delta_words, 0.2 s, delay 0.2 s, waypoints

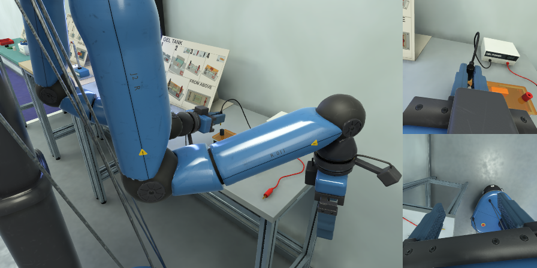R 244 458 431, 11 99 2, -42 6 -91, 94. L 48 489 903, 68 25 69, 71 0 -70, 13. Base. Camera 619, -1 52 85, 100 3 0

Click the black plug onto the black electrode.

R right 0 L right 4 down 13 away 2 tipaway 2 tipright 2 close 13 B500500500
